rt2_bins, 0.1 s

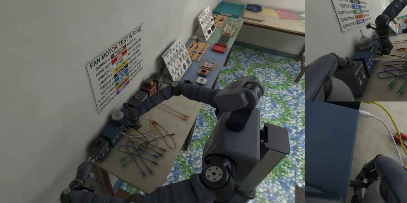R 647 -144 28, 43 32 -85, -35 -81 -48, 0, tips 15 41 107, 19 49 109, 7 46 61, -10 44 56, -22 42 51. L 638 244 152, -16 -58 -80, -44 76 -47, 96, tips 15 12 123, 21 -106 124, 4 -106 125, -13 -107 122, -28 -104 102. Camera 187 613 1166, 25 -66 -70, -93 -37 1

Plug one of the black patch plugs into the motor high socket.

0 129 128 128 128 128 128 255 128 128 128 128 128 128 128 128 128 128 128 128 128 128 128 128 128 128 128 128 128 0 128 128 128 128 128 128 128 128 128 128 128 128 128 128 128
